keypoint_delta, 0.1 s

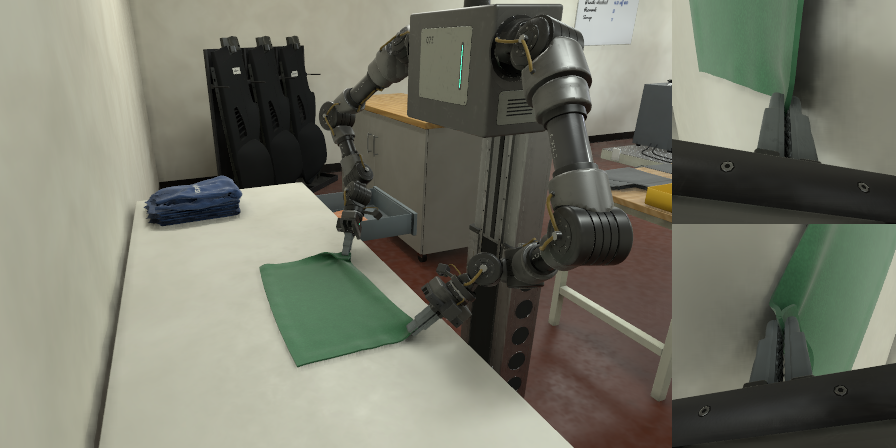R 17 616 1328, -20 67 -72, -18 -75 -64, 4. L 163 616 913, -74 67 -5, 67 74 5, 3. Base. Camera 1446, -1 36 93, 100 2 0

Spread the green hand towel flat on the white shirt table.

R499500500504510509498489491 L500499500510512500491491499 B500500500
